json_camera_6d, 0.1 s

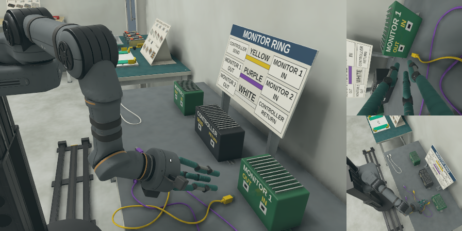R 103 177 750, 82 26 51, 11 80 -59, 28. Base. Camera 560, 0 -89 -45
{"arm": {"position": [0.103, 0.177, 0.750], "rotation": [0.563, -0.544, -0.623, 0.112, 0.797, -0.594], "gripper": 0.028}, "base": [0.000, 0.000, 0.000]}

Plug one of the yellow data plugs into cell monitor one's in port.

{"arm": {"position": [0.106, 0.178, 0.750], "rotation": [0.576, -0.548, -0.607, 0.124, 0.792, -0.598], "gripper": 0.028}, "base": [0.000, 0.000, 0.000]}
